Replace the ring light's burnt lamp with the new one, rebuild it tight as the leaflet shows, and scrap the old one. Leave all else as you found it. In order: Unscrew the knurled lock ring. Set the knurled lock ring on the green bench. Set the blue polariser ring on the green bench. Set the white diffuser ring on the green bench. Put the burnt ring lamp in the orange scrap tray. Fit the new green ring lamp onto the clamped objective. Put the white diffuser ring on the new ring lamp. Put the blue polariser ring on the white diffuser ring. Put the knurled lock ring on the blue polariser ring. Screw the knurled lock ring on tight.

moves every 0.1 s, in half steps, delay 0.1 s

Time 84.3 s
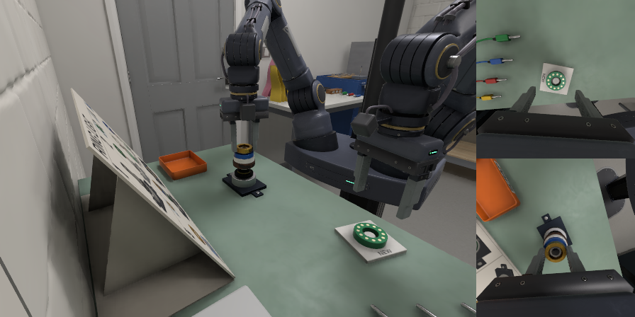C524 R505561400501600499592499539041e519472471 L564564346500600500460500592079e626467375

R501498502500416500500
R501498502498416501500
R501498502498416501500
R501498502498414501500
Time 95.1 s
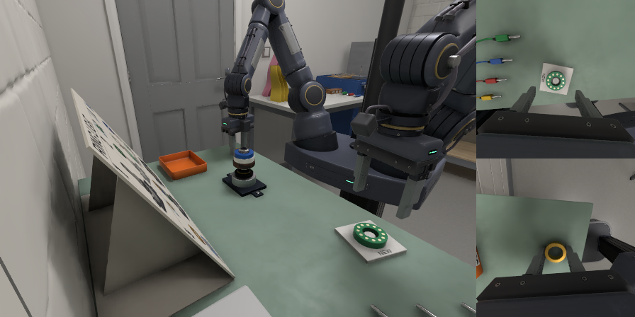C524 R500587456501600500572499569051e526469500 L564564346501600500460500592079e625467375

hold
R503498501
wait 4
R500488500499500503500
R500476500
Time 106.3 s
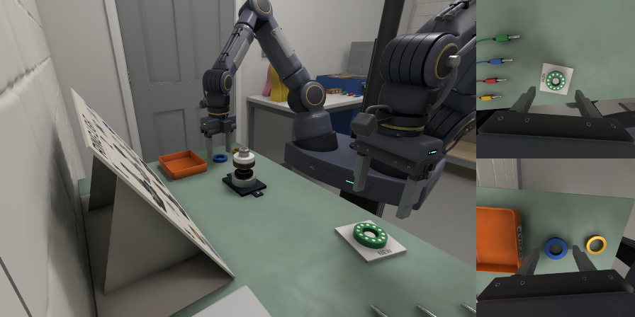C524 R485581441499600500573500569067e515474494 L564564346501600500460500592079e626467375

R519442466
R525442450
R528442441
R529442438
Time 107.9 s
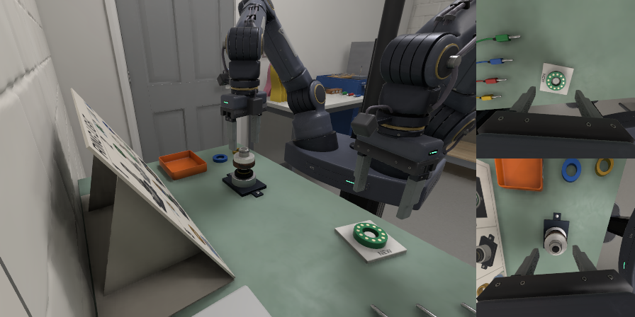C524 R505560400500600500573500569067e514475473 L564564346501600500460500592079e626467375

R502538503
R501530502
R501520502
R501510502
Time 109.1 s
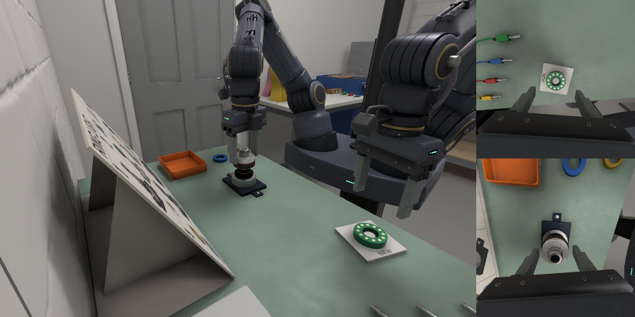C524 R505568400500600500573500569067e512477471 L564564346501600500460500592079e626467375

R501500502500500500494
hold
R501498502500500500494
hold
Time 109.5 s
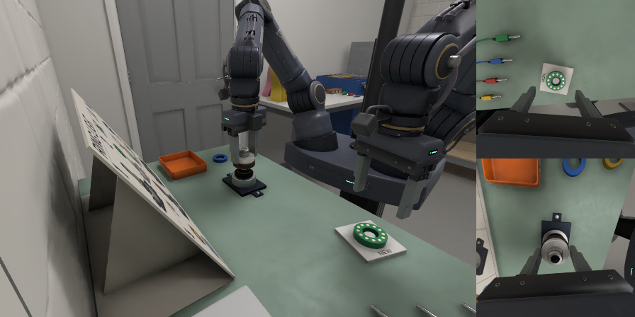C524 R505568400500600500573500569053e512477471 L564564346501600500460500592079e626467375

R504498502
hold
R502500503500500500494
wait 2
R503494501
R503488501
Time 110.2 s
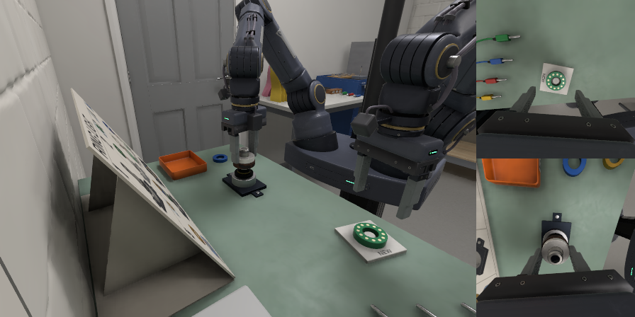C524 R505568400500600500573500569053e512477471 L564564346501600500460500592079e626467375

R503480501
R502476503
R501474502
R501474502
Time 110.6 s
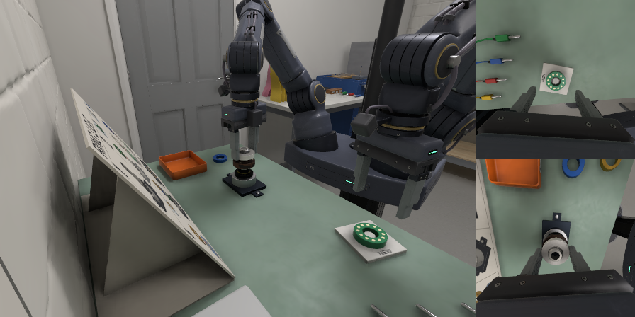C524 R505565400500600500573500569053e513476472 L564564346501600500460500592079e626467375

R501474502
R501472502
R502472503
R503474508
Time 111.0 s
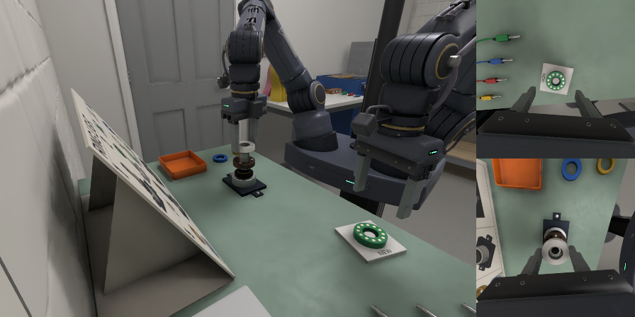C524 R505559400500600500573500569053e514475473 L564564346501600500460500592079e626467375

R500482526
R498492549
R499500568
R501508578
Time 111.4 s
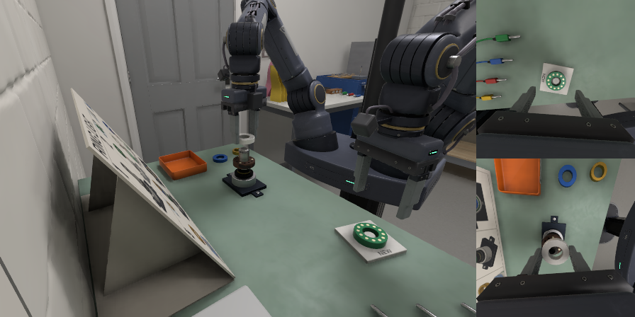C524 R505556406500600500573500569053e518472481 L564564346501600500460500592079e626467375

R501524575
R501540568
R501552561
R502558558
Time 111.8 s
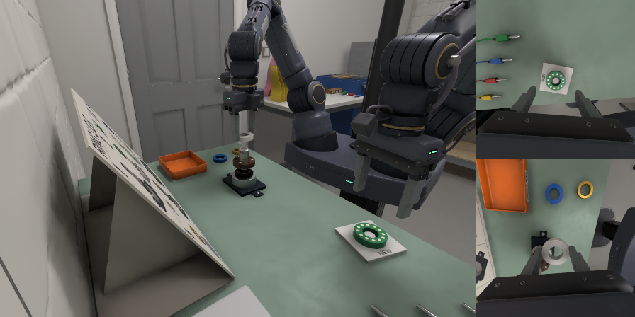C524 R504562421500600500573500569053e522469490 L564564346501600500460500592079e626467375

R503556556
R501556557
R502552544
R502550529
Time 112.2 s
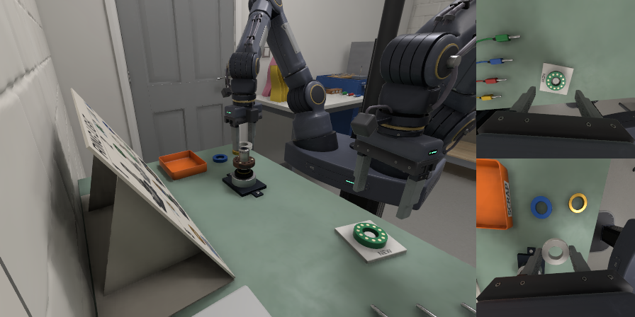C524 R504574432500600500573500569053e523469493 L564564346501600500460500592079e626467375

R503544515
R502540506e475514490
R501528502
R501520502
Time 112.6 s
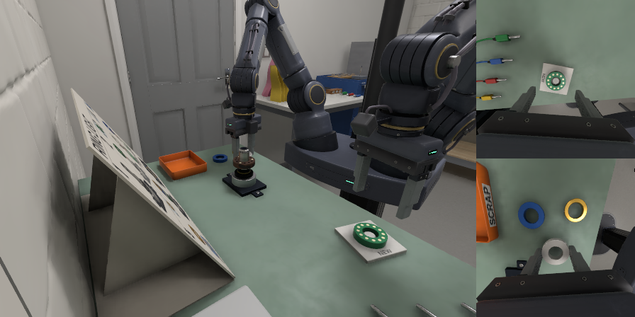C524 R505582435500600500573500569053e519471491 L564564346501600500460500592079e626468375

hold
hold
hold
hold
R500500500
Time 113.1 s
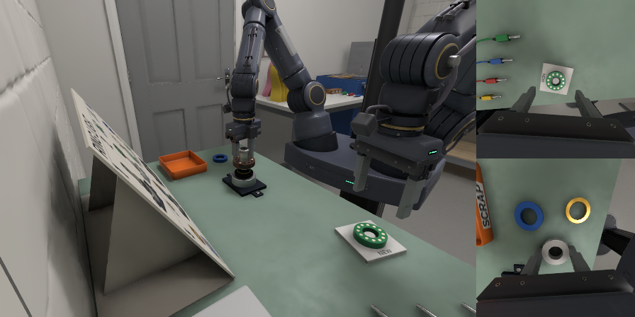C524 R505585435500600500573500569053e517472490 L564564346501600500460500592079e626468375

R500502500
hold
R503502501
hold
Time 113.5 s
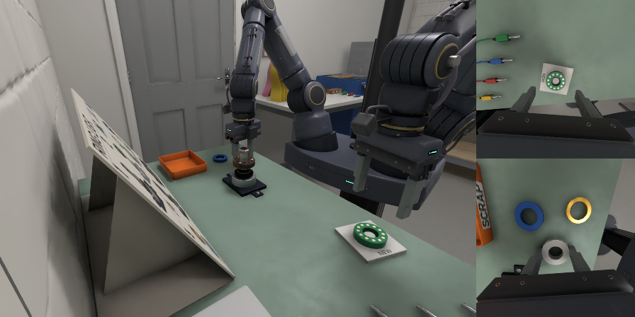C524 R505586435500600500573500569053e517473490 L564564346501600500460500592079e626468375

hold
R501500502
R501502502
R501504502
hold
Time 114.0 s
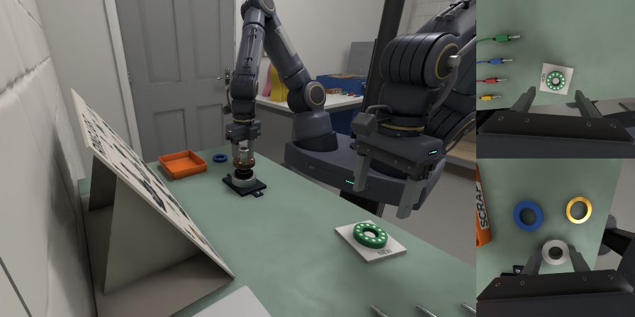C524 R505586435500600500573500569053e517473490 L564564346501600500460500592079e626468375

R501502502
hold
R500502500
hold
R501498502
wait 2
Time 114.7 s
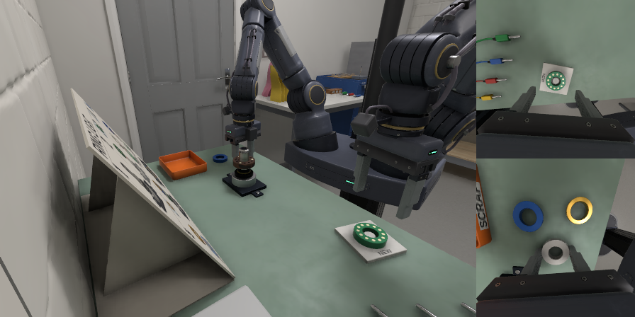C524 R504587435500600500573500569053e516473489 L564564346501600500460500592079e626468375

hold
hold
hold
R502500499500500500519
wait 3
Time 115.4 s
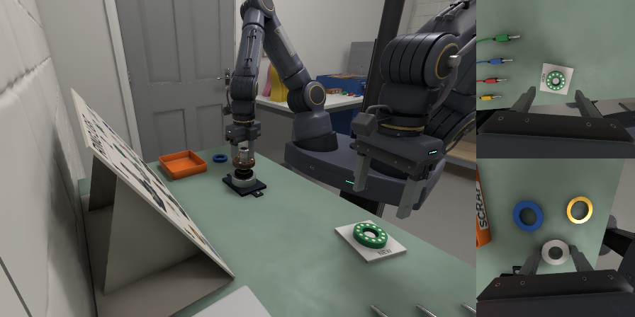C524 R504587435500600500573500569072e516473489 L564564346501600500460500592079e626468375

hold
hold
R501488502
R501478502
R503464501499500503500
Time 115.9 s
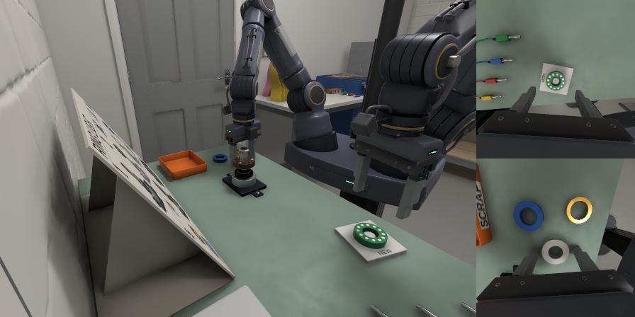C524 R504585435500600500573500569072e517472490 L564564346501600500460500592079e626468375

R502454496
R502444484
R501440473
R502438458
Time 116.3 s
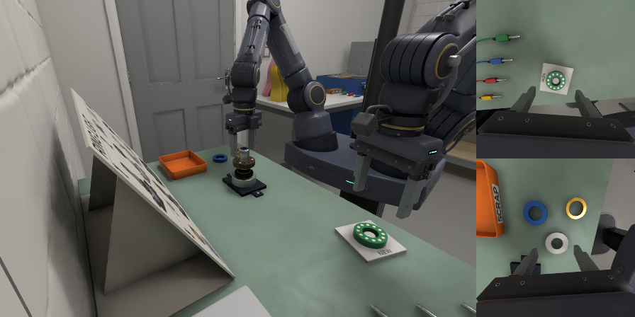C524 R505576433499600500573501569072e522470493 L564564346501600500460500592079e626468375

R502438448
R503438446
R506438446
R503446443
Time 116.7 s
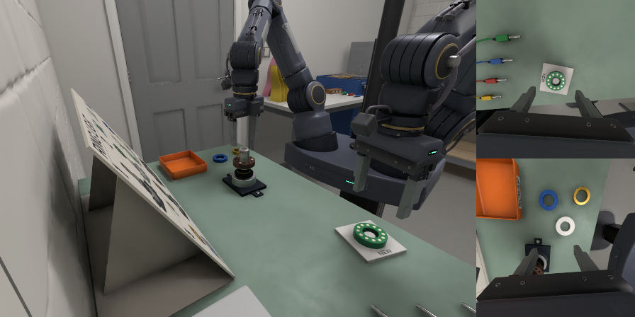C524 R505562421499600500573501569072e522469490 L564564346501600500460500592079e626468375

R501456440
R501476435
R500490433
R499504439
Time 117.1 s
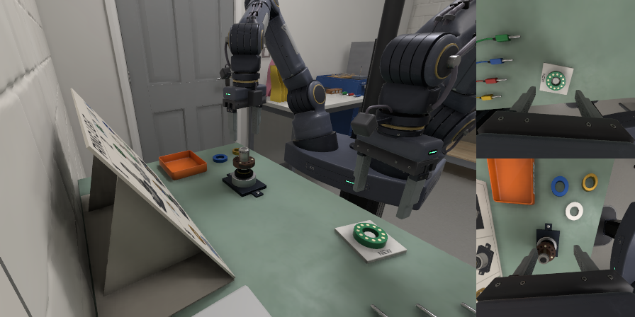C524 R505556409499600500573500569072e519471484 L564564346501600500460500592079e626468375

R500510448
R501522468
R501530487
R502536499
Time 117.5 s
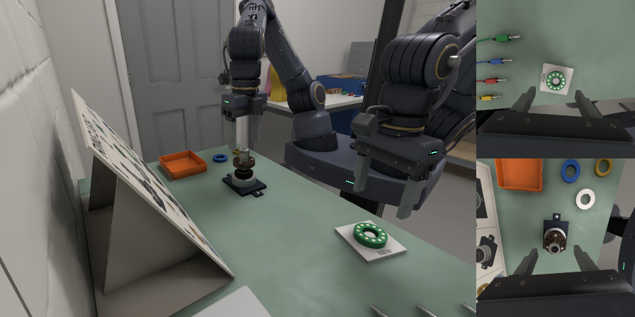C524 R505560400499600500573500569072e514475473 L564564346500600500460500592079e626468375

R501538502
R499540503
R499538503
R501528502
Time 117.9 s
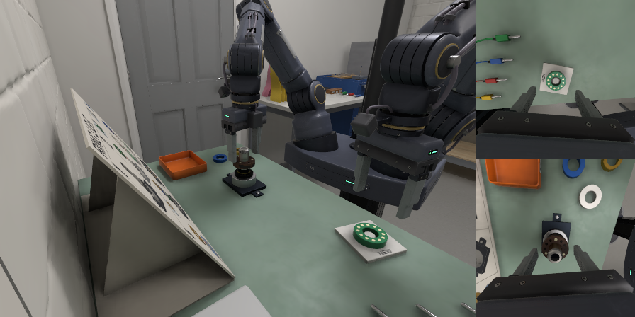C524 R505567400499600500573500569072e513476472 L564564346500600500460500592079e626468375

R503520501
R503510501
hold
hold
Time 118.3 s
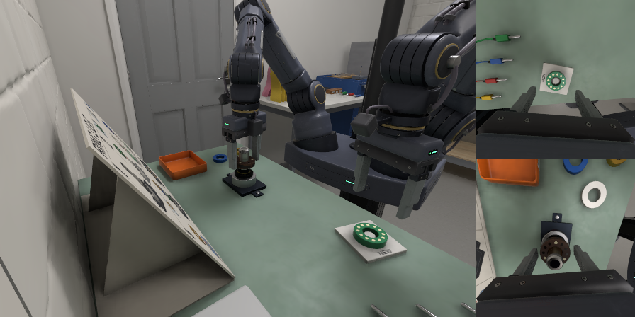C524 R505571400499600500573501569072e512478470 L564564346501600500460500592079e626468375

hold
hold
R501500502500500500494
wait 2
R501498502
R501498502500500500494
hold
R501498502500500500494
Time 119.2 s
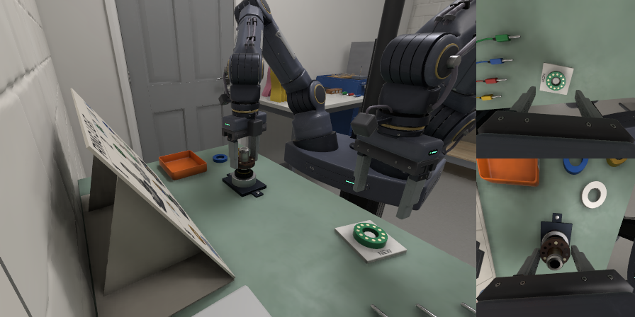C524 R505571400499600500573500569062e512478470 L564564346501600500460500592079e626468375

hold
R501498502500500500494
hold
hold
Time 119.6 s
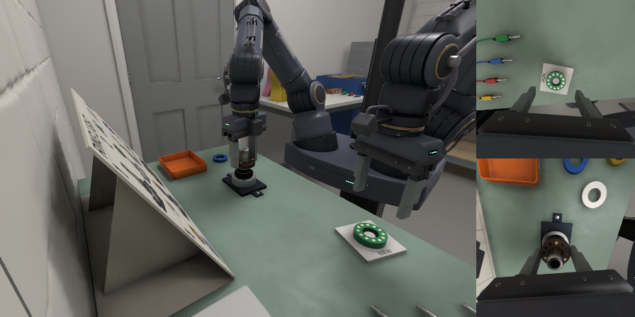C524 R505571400499600500573500569057e512478470 L564564346501600500460500592079e626468375

hold
R501492502
R503486501
R503478501
R504472502
R504468502
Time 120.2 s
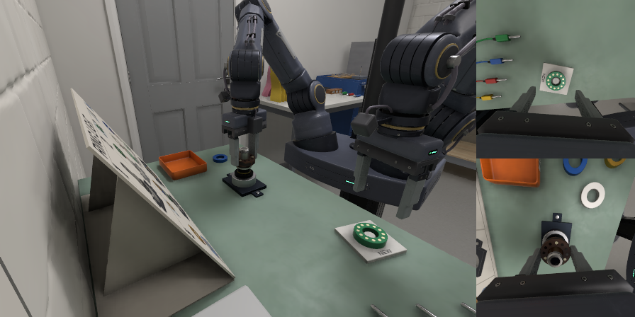C524 R505569400499600500573500569057e512477471 L564564346501600500460500592079e626468375

R504468502
R504466502
R504466502
R504466502
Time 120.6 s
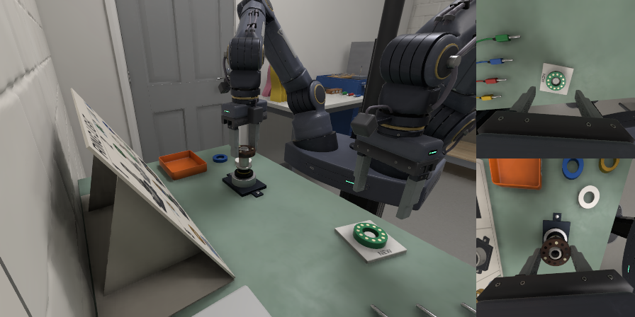C524 R505563400499600500573501569057e514475473 L564564346501600500460500592079e626468375

R502468503
R488474510500506500500
R470484520500516500500
R450492530500526500500
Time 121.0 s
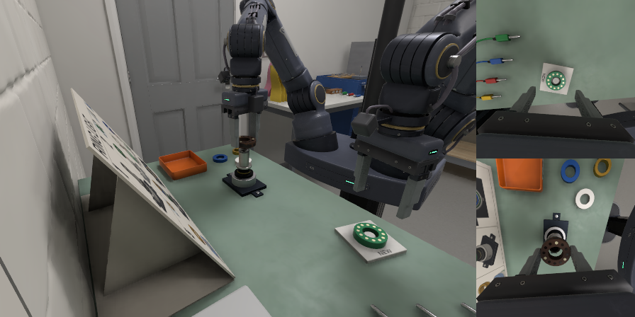C524 R504556400499600500573500568057e516474474 L564564346500600500460500592079e626468375

R440498539500532500500
R437500543500534500500
R435502542500536500500
R432504542498536501500 L503504501
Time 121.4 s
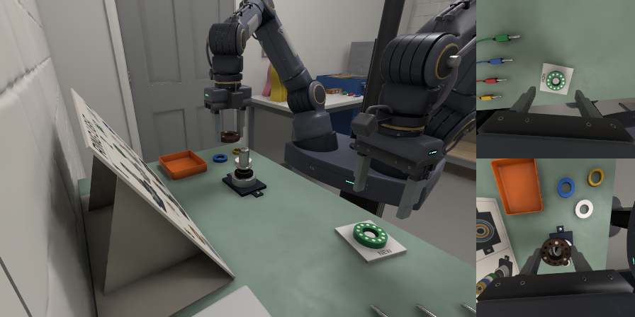C524 R493556407500600500586500551057e515474479 L564564346501600500460500592079e626468375

R432512539500536500500 L503512501
R436522534501536502500 L504522502498500501500
R440532529501536502500 L502528503
R443536530501534502500e475520502 L502530503
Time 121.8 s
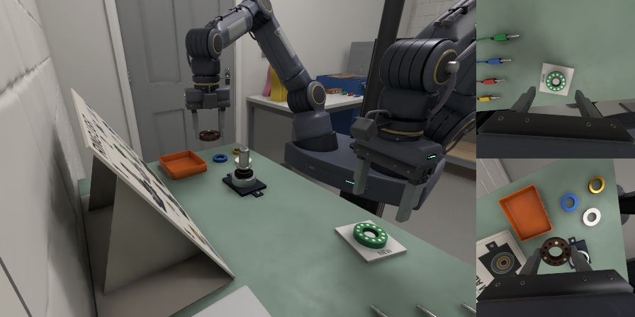C524 R479559415500600500596500528057e513475481 L564567346500600500460500592079e625468375

R442536533500534500500 L504530502
R441536534500536500500 L504530502
R444534531498534501500 L504528502
R451536527498532501500 L502528503
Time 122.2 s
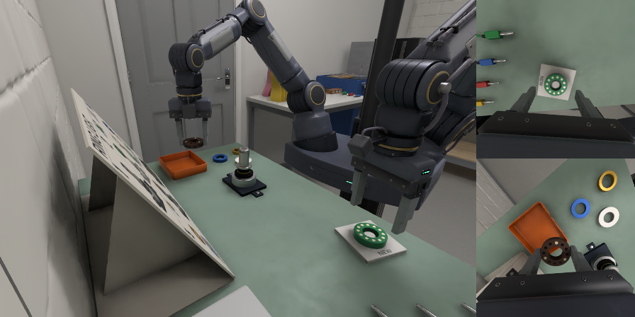C524 R467566421500600501600500503057e508479481 L564573346500600500460500592079e623469373

R459538524500526500500 L502526503
R477540515501516502500 L502524503
R493540507 L503524501
R503540501 L503524501
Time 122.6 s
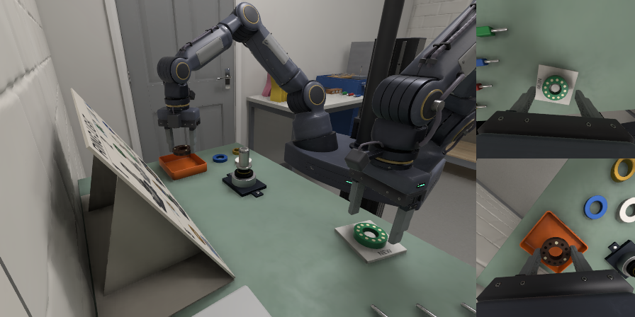C524 R458574426500600501599500485057e504483480 L564579346500600500460500592079e620470371

R503538501 L502522499
R503532501 L502518499
R504524502 L501512502
L501506502
